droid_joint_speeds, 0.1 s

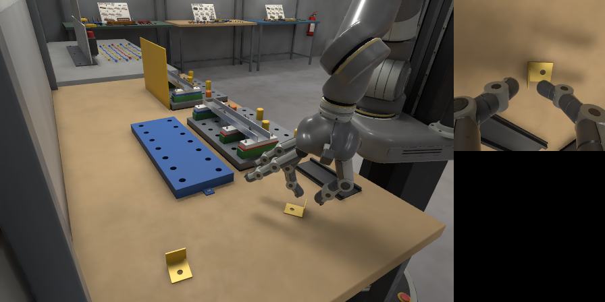R joints -45 13 2 123 -21 50 68, 371 301 922, 8 -4 -100, 88 -47 9, 22, tips 0 -26 176, 30 124 157, 0 20 177, -30 124 157. Torso joints 699. Base. Camera 614 757 1282, -12 -87 -48, -99 12 3

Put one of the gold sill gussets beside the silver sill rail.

[-0.25, 0.14, -0.28, 0.06, 0.14, -0.25, 0.02, 0.94, 0.000, 0.042, -0.020, 0.000, -0.033, 0.022, 0.000, -0.090, -0.032, 0.000, -0.017, 0.014, 0.001, 0.000, 0.000, 0.00]
